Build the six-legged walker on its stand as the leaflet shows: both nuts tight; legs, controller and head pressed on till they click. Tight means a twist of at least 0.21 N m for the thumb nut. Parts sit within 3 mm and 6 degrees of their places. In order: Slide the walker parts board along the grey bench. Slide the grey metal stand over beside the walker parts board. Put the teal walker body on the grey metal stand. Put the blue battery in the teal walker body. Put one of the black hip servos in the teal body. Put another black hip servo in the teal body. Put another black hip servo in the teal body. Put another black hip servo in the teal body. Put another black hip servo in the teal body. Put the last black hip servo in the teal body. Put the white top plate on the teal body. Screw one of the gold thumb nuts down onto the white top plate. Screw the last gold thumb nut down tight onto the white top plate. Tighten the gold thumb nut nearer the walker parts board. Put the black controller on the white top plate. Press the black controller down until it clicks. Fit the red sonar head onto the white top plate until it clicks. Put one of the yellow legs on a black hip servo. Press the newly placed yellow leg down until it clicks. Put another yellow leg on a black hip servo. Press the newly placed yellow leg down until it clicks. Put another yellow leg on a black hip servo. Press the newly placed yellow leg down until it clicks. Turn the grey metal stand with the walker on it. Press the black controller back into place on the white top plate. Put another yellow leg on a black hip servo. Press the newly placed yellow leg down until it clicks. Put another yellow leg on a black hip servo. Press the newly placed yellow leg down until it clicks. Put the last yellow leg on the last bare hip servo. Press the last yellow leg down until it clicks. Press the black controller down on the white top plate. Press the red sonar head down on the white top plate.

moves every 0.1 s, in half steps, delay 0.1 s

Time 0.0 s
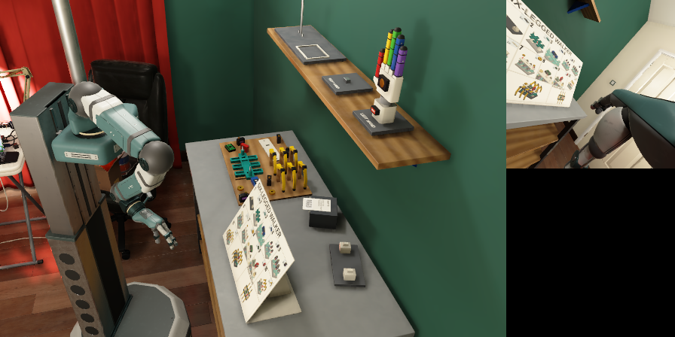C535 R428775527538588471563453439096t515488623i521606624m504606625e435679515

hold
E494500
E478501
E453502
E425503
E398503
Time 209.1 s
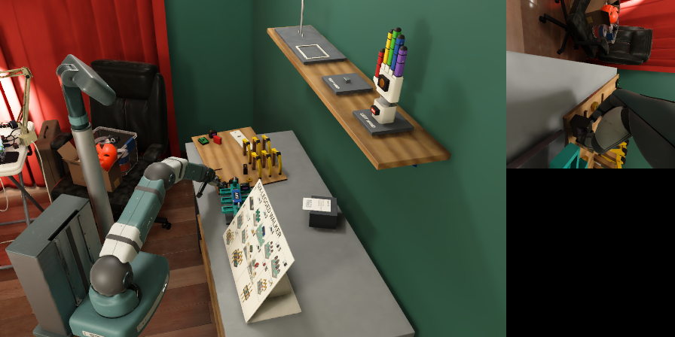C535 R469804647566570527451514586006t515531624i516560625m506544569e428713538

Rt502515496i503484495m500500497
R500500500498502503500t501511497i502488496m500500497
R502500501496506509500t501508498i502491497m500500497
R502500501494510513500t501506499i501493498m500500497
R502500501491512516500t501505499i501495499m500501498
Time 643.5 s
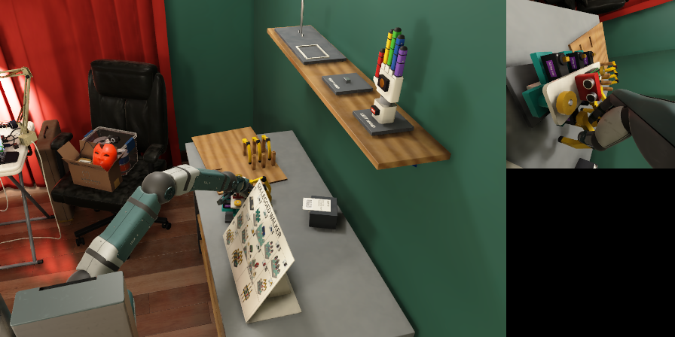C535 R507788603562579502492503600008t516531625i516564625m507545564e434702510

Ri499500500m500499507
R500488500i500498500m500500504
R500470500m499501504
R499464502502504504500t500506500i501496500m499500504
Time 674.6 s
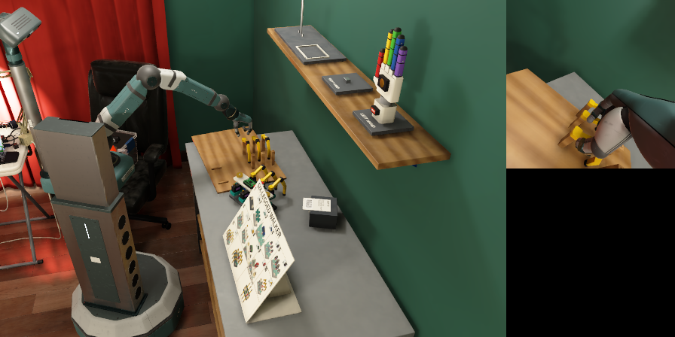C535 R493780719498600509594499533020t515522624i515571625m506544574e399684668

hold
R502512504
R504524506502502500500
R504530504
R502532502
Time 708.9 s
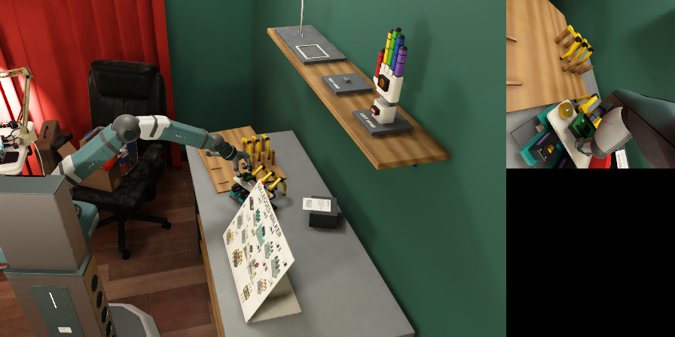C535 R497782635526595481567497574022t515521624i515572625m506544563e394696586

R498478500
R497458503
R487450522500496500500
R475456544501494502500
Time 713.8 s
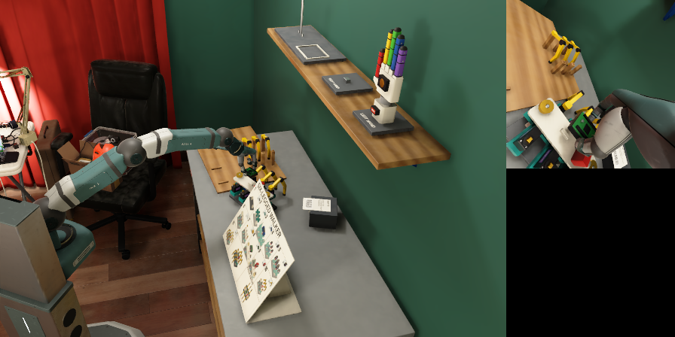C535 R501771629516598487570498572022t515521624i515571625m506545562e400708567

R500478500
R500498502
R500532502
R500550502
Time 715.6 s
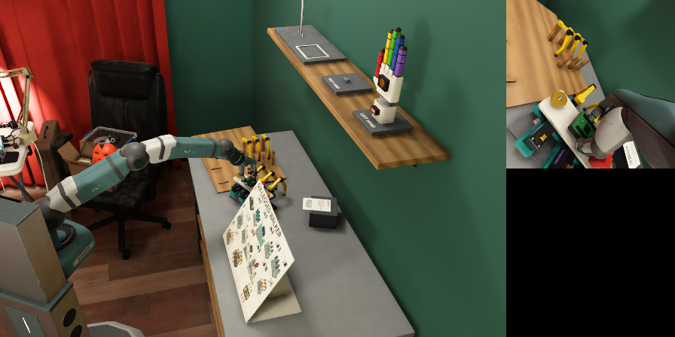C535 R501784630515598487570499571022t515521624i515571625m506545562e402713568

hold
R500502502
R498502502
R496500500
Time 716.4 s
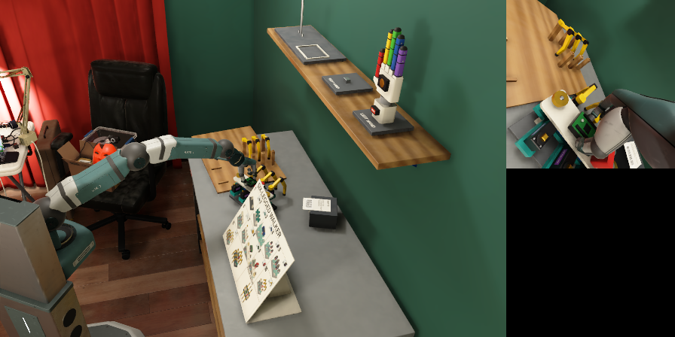C535 R501785630515598488570498571022t515522624i515572625m506545562e402713568

hold
R502500500
hold
R500500500
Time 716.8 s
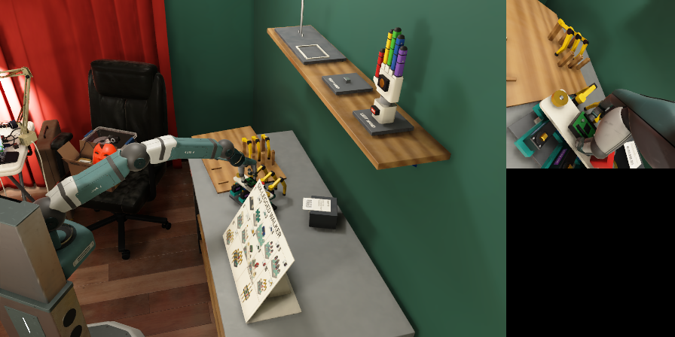C535 R501785630515598487570499571022t515522624i515572625m506545562e402714568

R500506500
R500510500
R500508498
hold
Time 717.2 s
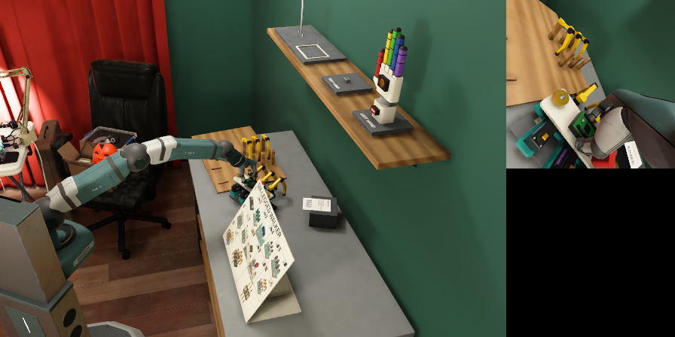C535 R501786630515598487570499571022t515522624i515572625m506545562e402714568

hold
Rt501509499i501490499
Rt500503500i500497500
Rt500499500i500501500
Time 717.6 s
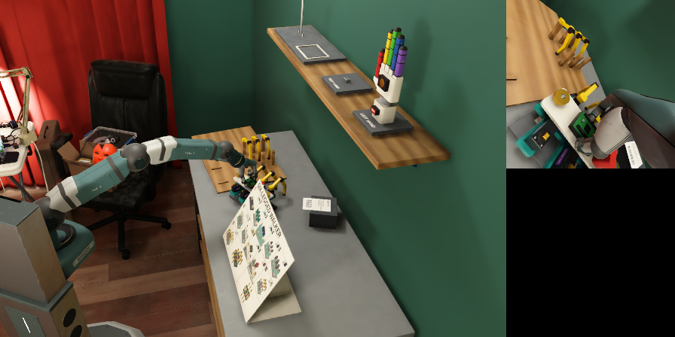C535 R501786630515598488570498571022t515522624i515572625m506545562e402714568

R500502500t500497500i500503500
Rt500496500i500504500
hold
Rt500497500m500499503
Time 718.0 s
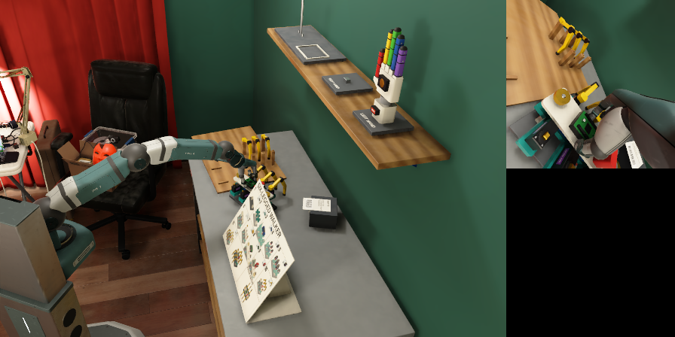C535 R501787630515598487570499571027t515518624i515576625m506545562e402714568

Ri500501500m500498507
Rt500498500i500501500m500498507
Ri500501500m500499507
R500496500i500501500m500500505
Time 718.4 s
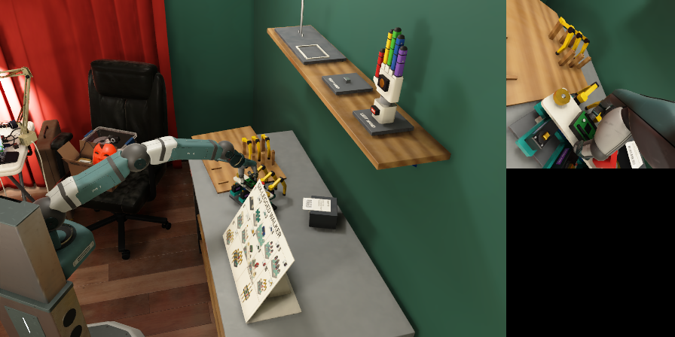C535 R501787630515598487570499571029t515516624i515577625m506543569e402714568

R500480500
R500466500500502502500t500505500i500495500m500501502
R500466498504508506500
R500478496509516509500i500495500m500500501
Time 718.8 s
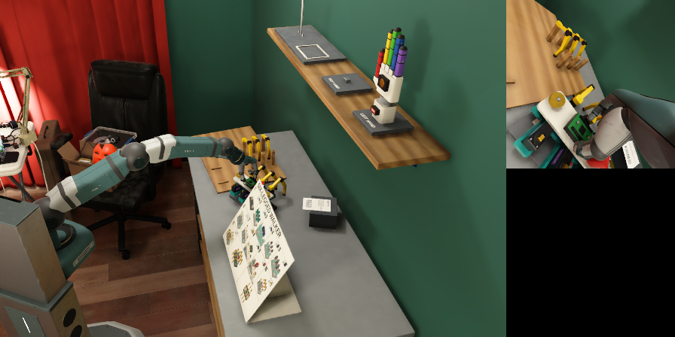C535 R501782630513598488571499570027t515518624i515575625m506544573e402713568

R502488496513522511500t500504500i500495500
R502494496513524511500i500495500
R500498496513522511500t500503500i500495500
R500500498511520509500t500503500i500495500
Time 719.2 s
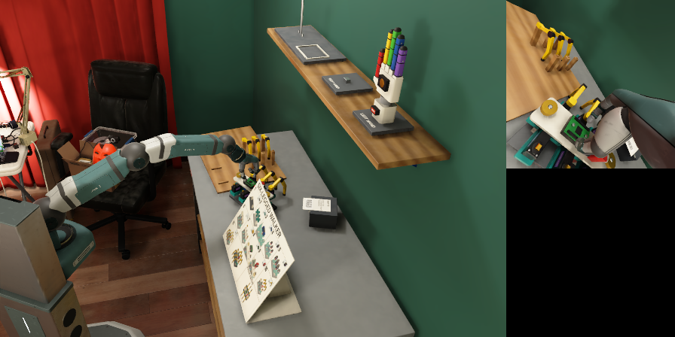C535 R501780629504600495582499558019t515522624i515569625m506543574e402713567

R500500498506512506500t500504500i500495500
R500502498t500504500i500495500
R500512500502502500500t500504500i500495500
R500522500502502500500t500504500i501495500
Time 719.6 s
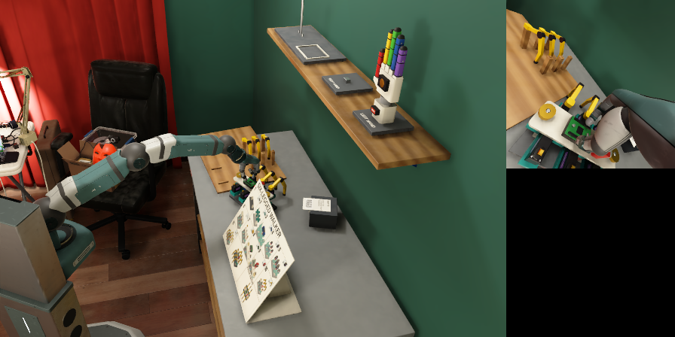C535 R501780629501600499586500552013t515526624i515564626m506543574e403713567

R500526500t500504500i501494500
R500520498t500504500i501495500
R500520500t500499500i500498500
R500528500t500504499i500497499m500500499
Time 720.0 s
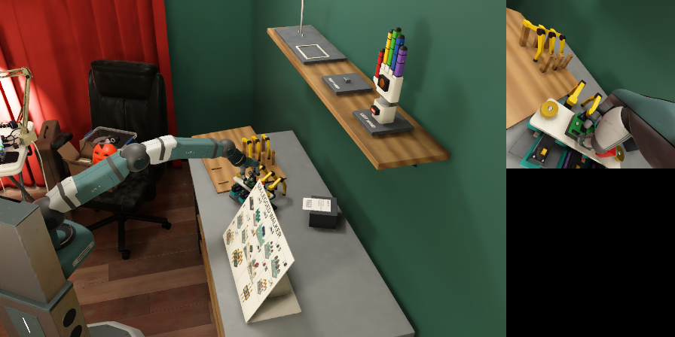C535 R501783629501600500586499551006t515529624i516557626m506543574e403713567

R500534498t500507498i500495498m500500497
R498540498498502504500i501494498
R500540498t501509498m500500497
Rt501510498i501492497m500500497
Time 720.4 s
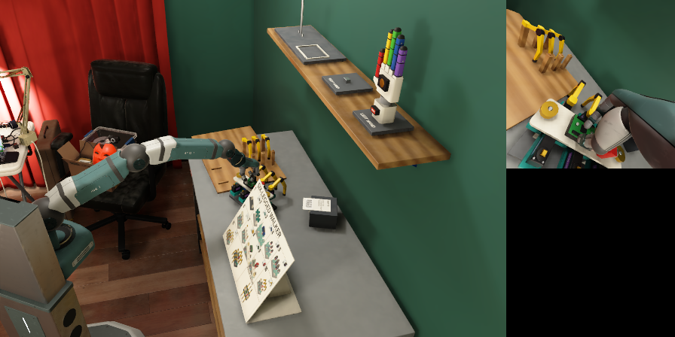C535 R501784629502600502586497550006t515529624i516556625m506544572e403714567

hold
Rt501512497i501491496m500500497
Rt502514497i502490496m500500497
hold
Rm500500497
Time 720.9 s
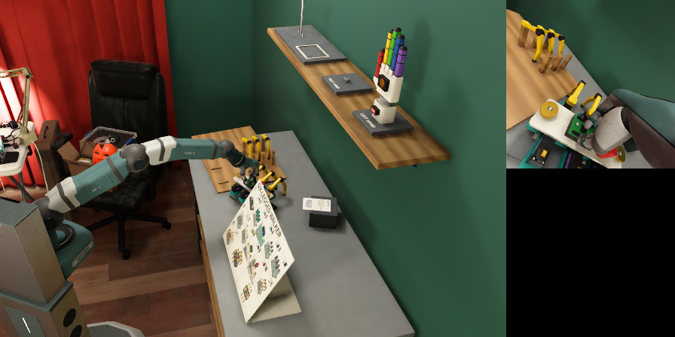C535 R501784629502600502586497550006t515529624i516556625m507544567e403714567

hold
R498534498m500500497
R498522498
R500508498
R500490498m500501499
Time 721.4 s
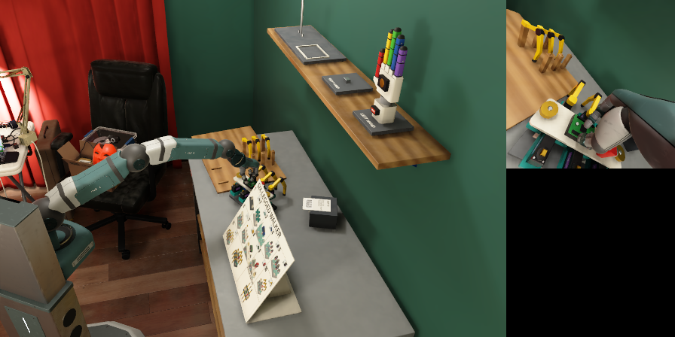C535 R501784629501600501587498550005t515530624i517557625m507544564e403714567

R500472498
R502450500t501507497i501494498
R504444496t500506498
R511450485500502500500t499496502i498507503m500499505
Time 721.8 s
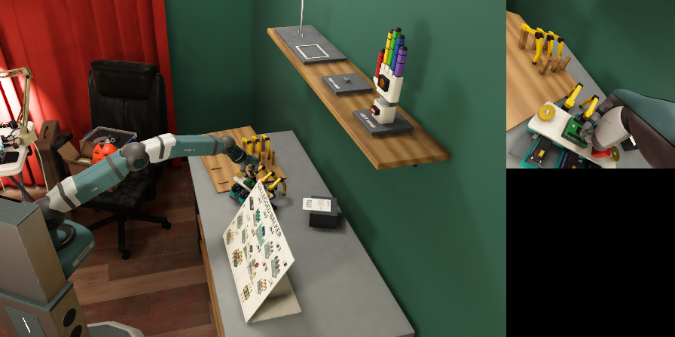C535 R501778629500600500587500550000t516538622i518549622m507545563e402712567

R522464474500504500500t499499502i498504503m500499512
R531482463500506500500t500501502
R535496459500508500500t500504501i500497501
R526502468t500505500
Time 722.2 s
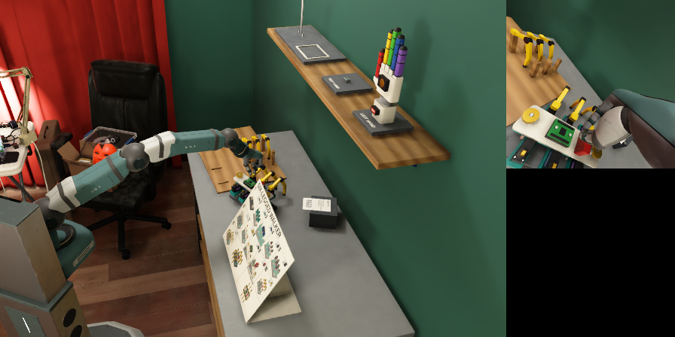C535 R505770624500600500588500548000t515536624i516554626m507543573e404712565

R513500485500502500500
Rt500507498i501493498m500500499
Rt501512496i502488496m500500497
R502500498t501505498i501495498
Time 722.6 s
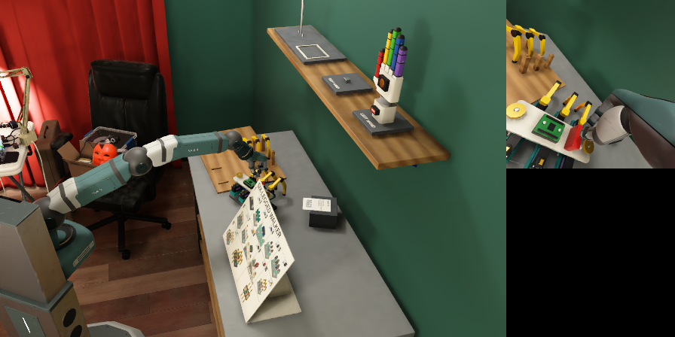C535 R509770620500600500589500545000t515540625i517552626m507544574e406715563

R506500494500502500500m500500497
R507502489m500500497
R505500492t500505499i501496499m500500497
hold
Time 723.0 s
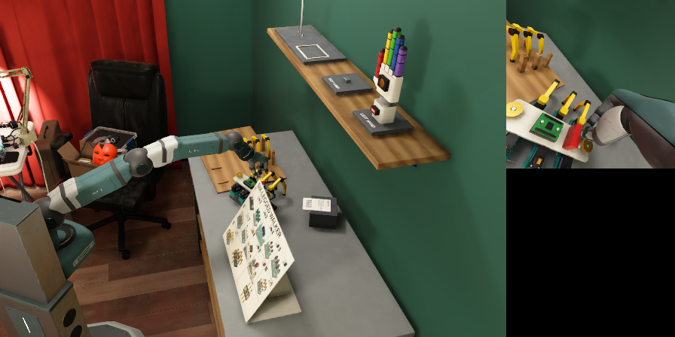C535 R510770619500600500590500545000t515540624i517551625m507544570e406716563

Rt500504499
hold
hold
R500514500
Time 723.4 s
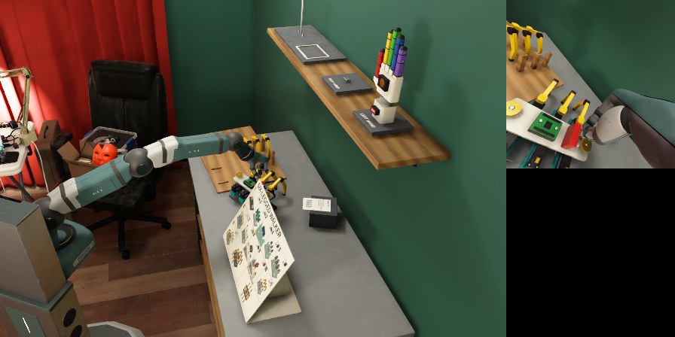C535 R510770618500600500590500544000t515540625i517551626m507544569e406716563

R500530500
R500536500
R500532500
R500526500t500504498i500496498
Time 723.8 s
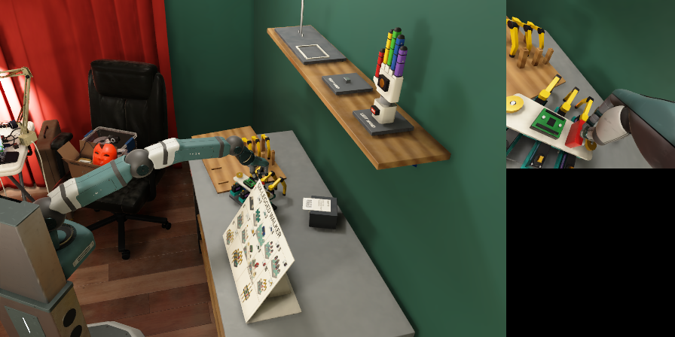C535 R510776618500600500590500544000t515540625i517551626m507544569e406716563

R500520500i500497499
R500518500t500504498
R500526500t501509497i502492497
R502532500t501513495i502487495m500500498
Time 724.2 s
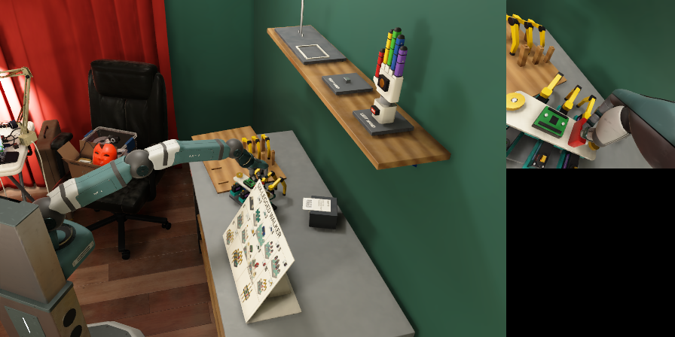C535 R510778619501600500590499545000t515540624i517551625m507544569e407717563

R502536498t501514495i502487495m500500497
R502538498m500500497
Rm500500497
Rt501514496i502487495
Rm500501498
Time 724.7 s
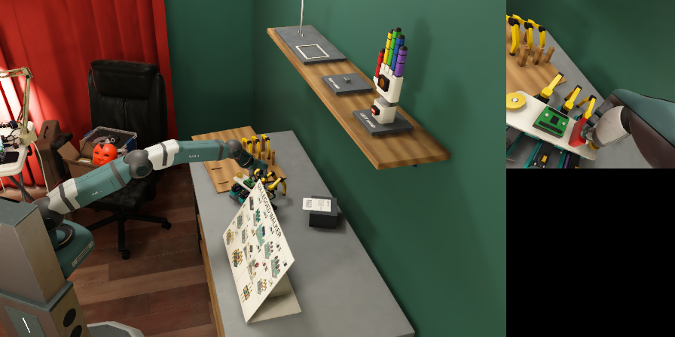C535 R510778618501600501590498544000t515540624i517550625m507544565e407717563

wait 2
Rt501512496i502488495
hold
Rt501507498i501494498m500500501
Rt501508498i501494498m500499503
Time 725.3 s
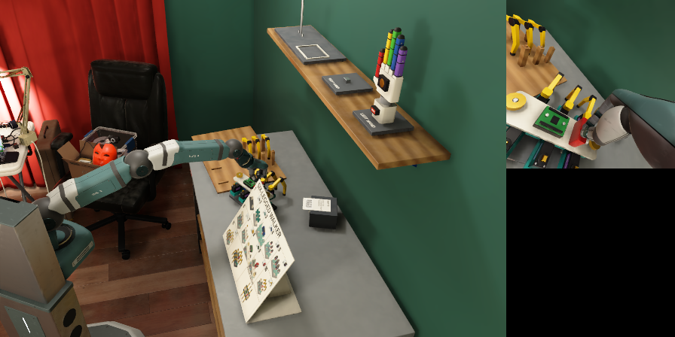C535 R510778619501600501590499544000t515541624i517550625m507545563e407718563

Rt502515495i503486494m500500502
R504532498m500500499
R504520500
R504504500498500502500t501514495
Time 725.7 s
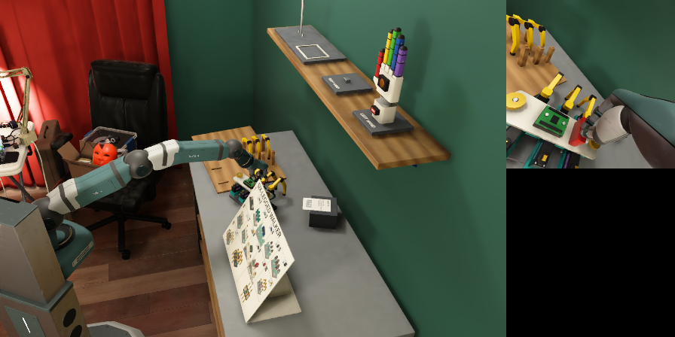C535 R509778618501600501590499544000t516542624i521550626m507545565e407717563

R504486500i497487495
R504468500
R502456498m500501499
R500466498t503513496i503487495
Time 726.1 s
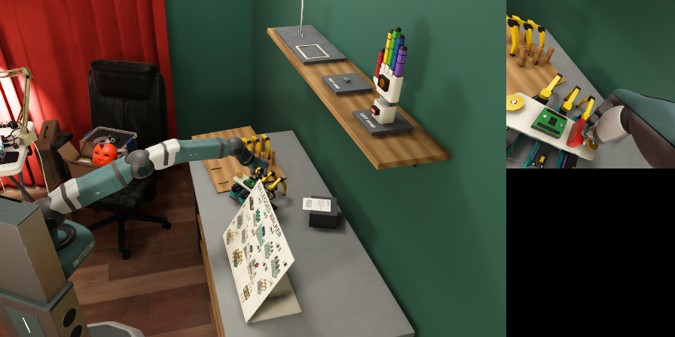C535 R510775618500600500590500544000t514542624i516551626m507545563e407717563

R500484500t502512496i502488495
Rt503513496i502488495m500500501
Rt502512496m500499500
Rt502504499i501496499m500500499
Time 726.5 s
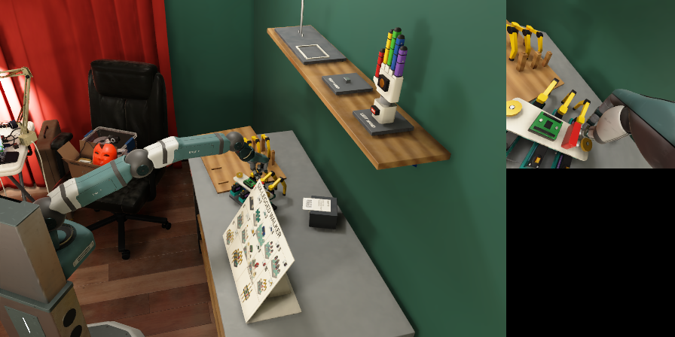C535 R510770618500600500590500544000t513542624i517551626m507545563e406716563

Rt502503498m500499501
Rm500499503
Rt501503499i501496499m500499504
Rt501504499m500500504
R494500506
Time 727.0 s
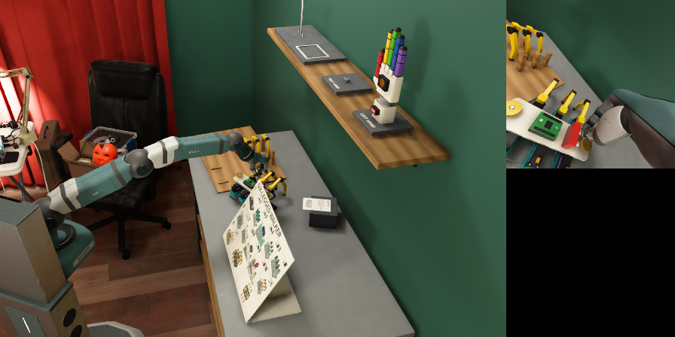C535 R510770618500600500590500544000t514541624i517552626m507544566e406716563

R483500519500496500500t501504498
R471500534500494500500
R460500549500492500500
R460508547500490500500
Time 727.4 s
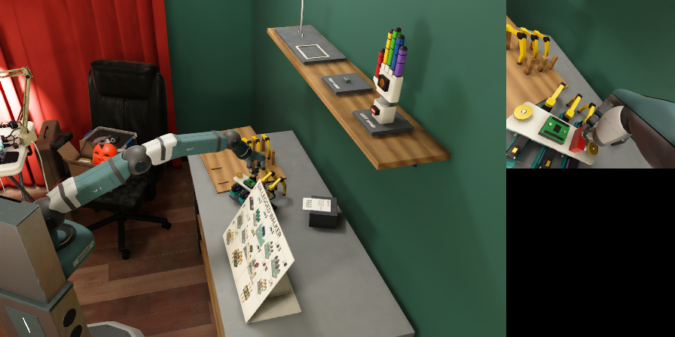C535 R506771623500600500588500547000t514541624i517552626m507544568e405714564

R474522530t501503499
R489538513
R498544502
R500542500
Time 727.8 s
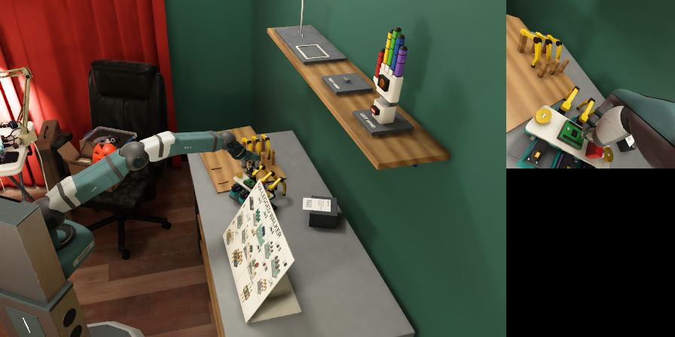C535 R501776629500600500586500550000t514540624i517551626m507544568e402712567

R500536500i501498499
R500530500
R500524500
R498524500m500500501
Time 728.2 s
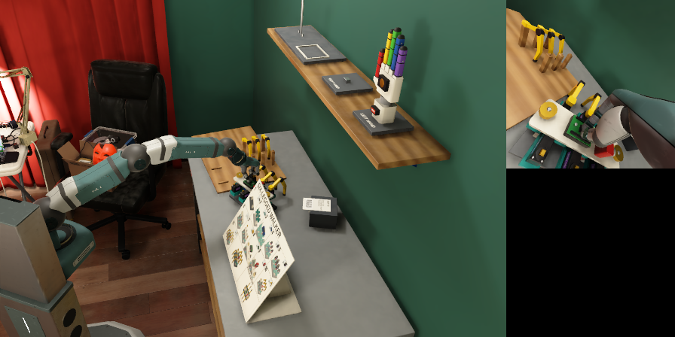C535 R501782629500600500586500550000t514540624i518550625m507544568e403714567

R500532500t501507497i500496498
R500540500t502510496i501493497m500500499
R500548500t502511495i502492496m500500497
R502552500t502512496i502492496
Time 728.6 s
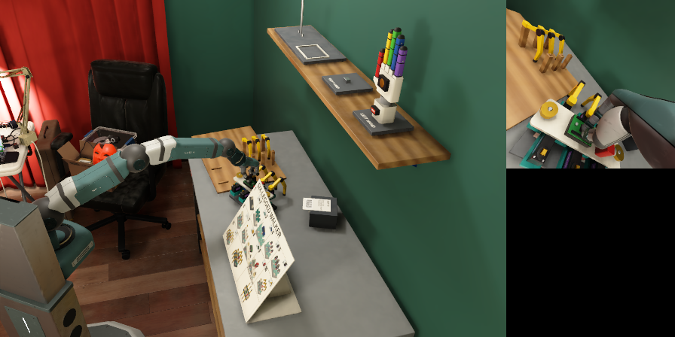C535 R501783629501600501586499550000t513541623i519548625m507544568e403714567

Rt502511496i501493496m500500497
Ri500494497m500500497
Rt502510496i499496497m500501498
Rt502509496i499496497m500501498
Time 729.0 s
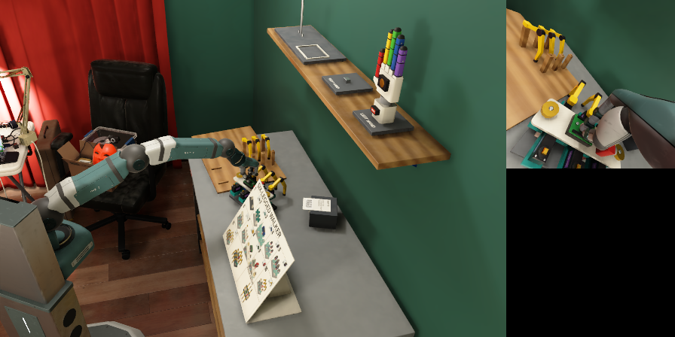C535 R500783629501600501586499550000t513542622i522546624m507544564e403714567

Ri499497498
Ri500497497
R504544502i500497498
R506532502t502508497
R506516502t501505499i499498499
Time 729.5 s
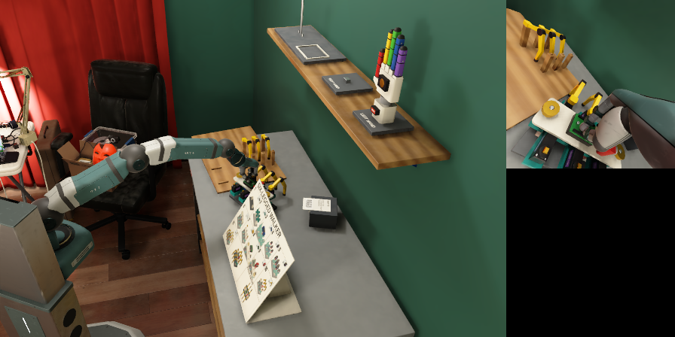C535 R500784629500600500586499550000t513543620i522547624m507545562e403715567

R500498496t502497502i499510504m500500499
R500482496t503501501i499505502m500499502
R502464498t504503500i499500500
R500452500t503503500m500499503
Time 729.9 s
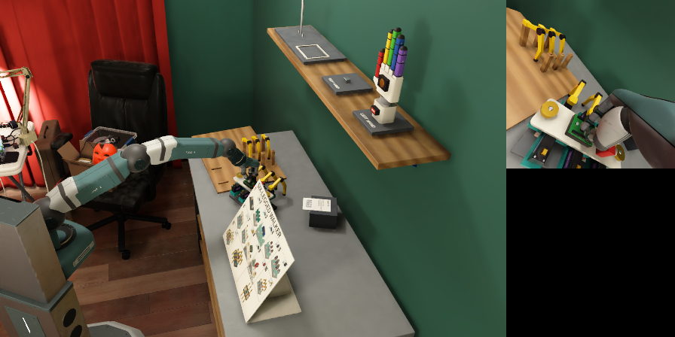C535 R501783629500600500586500550000t511543621i521550625m507545562e403714567

R500448500t503494502i498503501m500499504
R500454500t503483503i497516502m500499507
R500462500t503478502i497522501m500499508
R500470500t501483501i497518500m499500506
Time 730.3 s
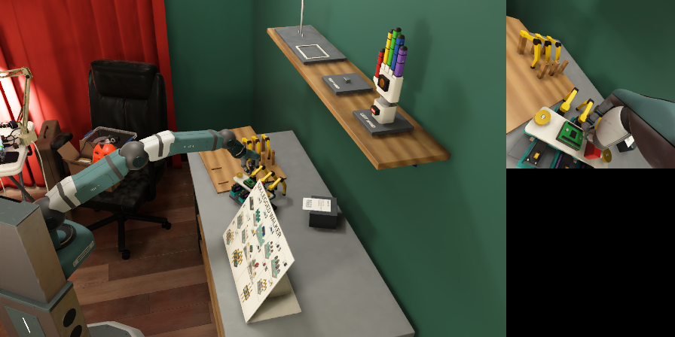C535 R501772629500600500586500550000t513538623i519554626m507543568e402711567

R500484500t501491501
Ri498503500
Rt501500501
Rt500501500i499500500
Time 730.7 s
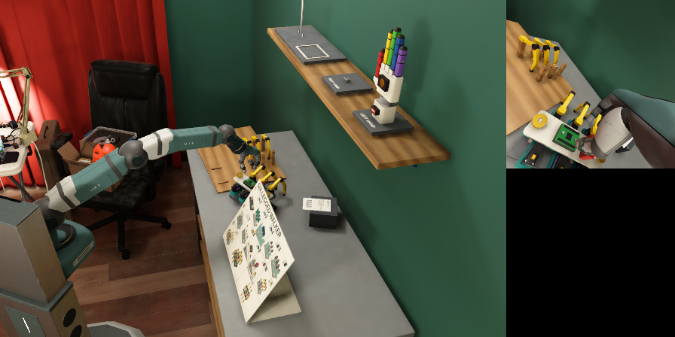C535 R501768629500600500586500550021t515521624i516572626m506543574e402710566

Rt500501500 B501500501
B506500503
B515500507
B525500512
B533500517
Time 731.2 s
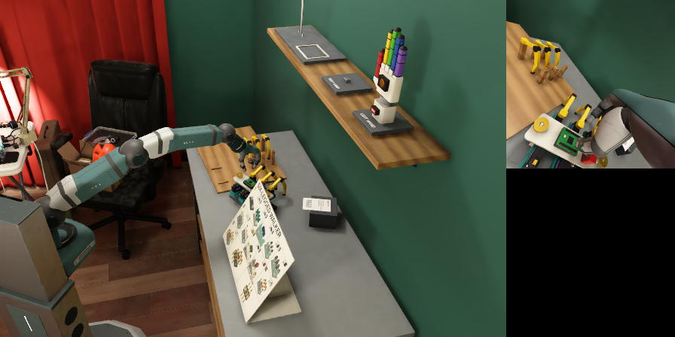C535 R501768633500600500586500551020t515522624i515572626m506543574e402710570

B540501521
R500500502 B547501525
B554501526
R500502502 B560502529
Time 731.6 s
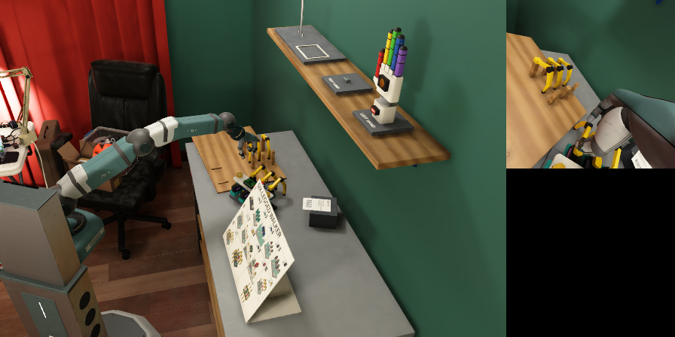C535 R498768659500600500583500556020t515522624i515572626m506543574e404710590

B565502532
B568502533
B569502533
B570502535
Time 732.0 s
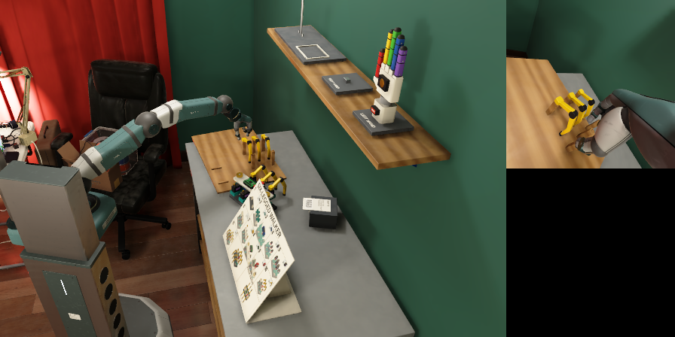C535 R492768701500600500577500564020t515522624i515572626m506543574e404710623

B571502535
B569502535
B567502533
B563502531
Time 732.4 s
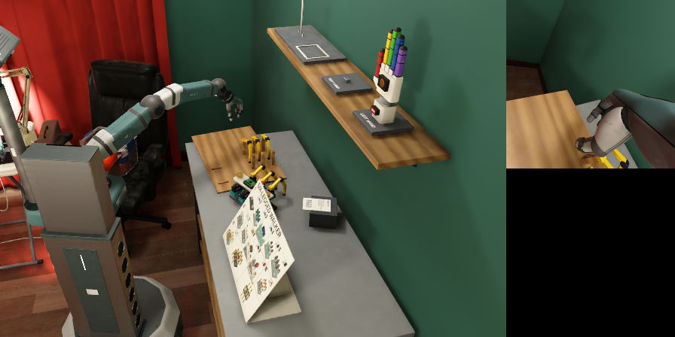C535 R480769746500600500570500571020t515522624i515572626m506543574e401710659

B559502529
B554502526
B547501522
B539501518
